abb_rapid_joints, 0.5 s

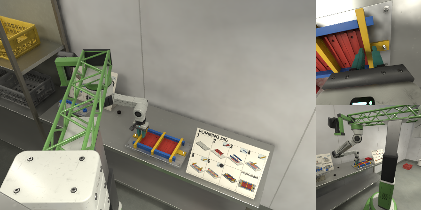R joints -29 58 119 127 -48 -90 -79, 486 -186 58, 0 0 -100, 45 89 0, 25. Torso joints 601. Base. Camera -844 -316 1475, 76 1 -65, 0 -100 -1
MoveAbsJ [-28.8,58.0,118.5,126.5,-48.4,-89.5,-79.3], vmax, fine, tool0;
g_MoveTo 25.1;
Set_torso [601.0];
Set_base [0.0,0.0,0.0];

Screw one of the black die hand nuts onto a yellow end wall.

MoveAbsJ [-34.1,61.2,112.1,130.7,-54.6,-93.8,-81.8], vmax, fine, tool0;
g_MoveTo 41.6;
